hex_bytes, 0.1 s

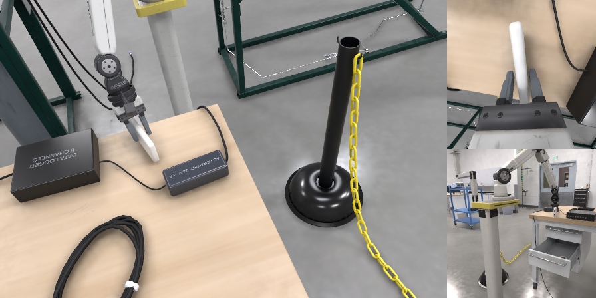R -283 682 661, 23 91 -34, -83 0 -56, 26. Camera 1084, -8 75 65, 99 10 0

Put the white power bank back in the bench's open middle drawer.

8128018107E37CA80F9E2
